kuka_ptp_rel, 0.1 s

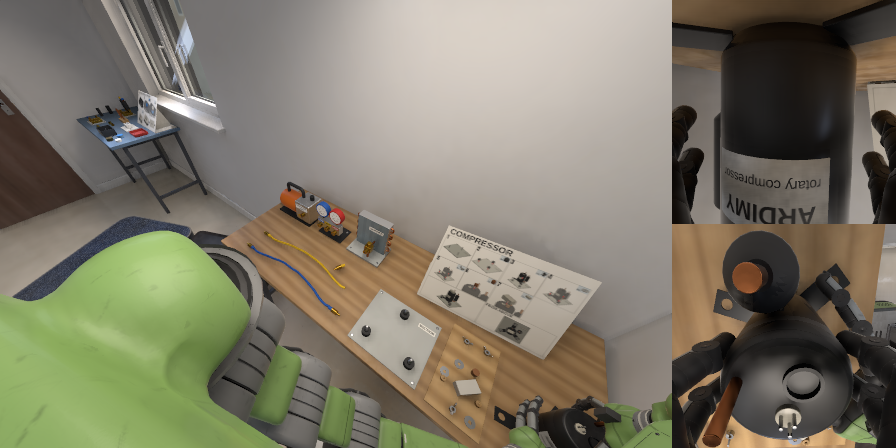R joints 24 -15 68 57 124 143 -78, 454 -369 139, 0 0 -100, -100 5 0, 73, tips 19 -43 147, 18 46 147, -18 53 146, -18 -50 147. L joints -66 22 2 52 -70 -32 5, 449 -359 67, 75 -58 -31, 61 79 0, 126, tips 18 74 147, 18 -74 147, -18 -74 147, -18 74 147. Torso joints 774. Base. Camera 95 49 819, 57 44 -69, 61 -79 0

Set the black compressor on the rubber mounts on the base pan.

R: GRIP(58.4)
L: GRIP(117.9)
L: SET_thumb({thumb_x 0.0, thumb_y -2.0, thumb_z 0.2})
L: SET_index({index_x 0.0, index_y 3.3, index_z 0.3})
L: SET_middle({middle_x 0.0, middle_y 3.3, middle_z 0.3})
L: SET_ring({ring_x 0.0, ring_y -3.3, ring_z 0.3})
